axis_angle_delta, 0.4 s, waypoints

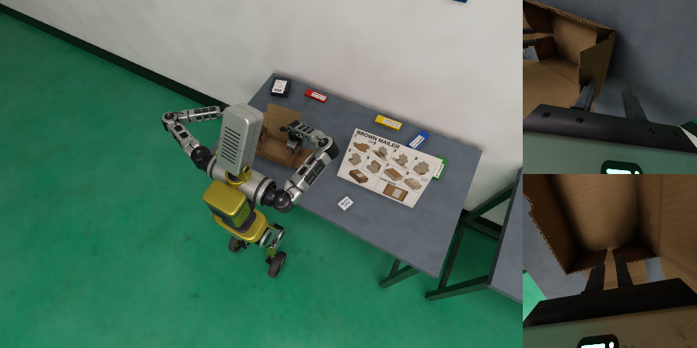R 455 -51 83, 0 0 -100, 100 10 0, 20. L 415 237 126, 25 -41 -88, -9 89 -45, 46. Base. Camera -351 -491 1459, 37 33 -87, 54 -84 -9

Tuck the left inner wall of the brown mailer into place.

right position: 0.0 -0.1 -0.7; rotation: -0.23 0.97 -0.04 0.4; gripper: 2.1
left position: 0.7 -5.7 -1.7; rotation: -1.00 -0.01 -0.04 1.4; gripper: 4.6
base: 0.0 0.0 0.0
